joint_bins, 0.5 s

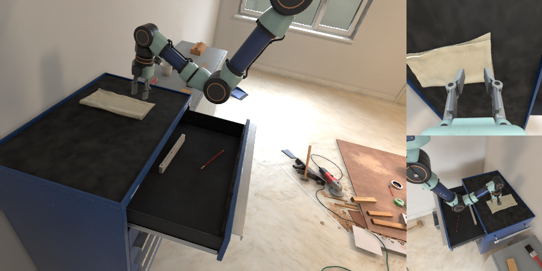R joints 3 17 102 2 -112 -82, 451 -21 1037, 12 2 -99, -98 18 -12, 39. Torso joints 440. Camera 60 784 1532, 10 -79 -61, -96 -24 15

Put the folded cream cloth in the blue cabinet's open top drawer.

125 114 133 124 125 89 105 128
